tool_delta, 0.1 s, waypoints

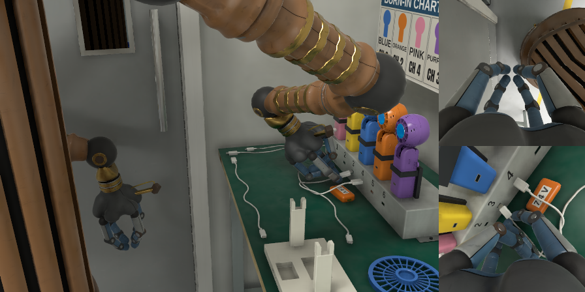R 298 561 1131, 66 75 -4, -75 66 4, 0, tips 0 34 114, 14 -1 180, 0 -9 139, -10 0 179. L -275 716 1074, 13 99 9, 82 -6 -57, 16, tips 0 18 179, 18 0 178, 0 -18 179, -17 0 178. Base. Camera 1386, -1 38 93, 100 4 0

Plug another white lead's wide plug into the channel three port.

R502499498499498497501t500500506i494501498m498494490r501500500 L500500500500500500499t500500500i500500500m500500500r500500500 B500500500
